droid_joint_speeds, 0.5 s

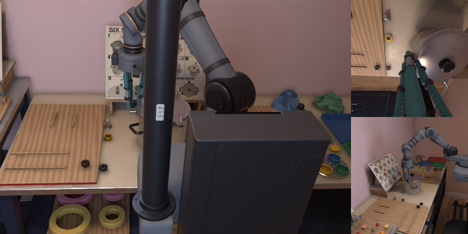R joints 14 -50 42 86 -16 60 -30, 559 207 184, 1 0 -100, 76 -65 0, 30. Torso joints 809. Base. Camera -600 219 864, 83 -12 -54, -11 -99 7

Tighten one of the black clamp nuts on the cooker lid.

[0.00, 0.00, 0.00, 0.00, 0.00, 0.00, 0.00, 1.00, 0.000, 0.000, 0.000, 0.000]
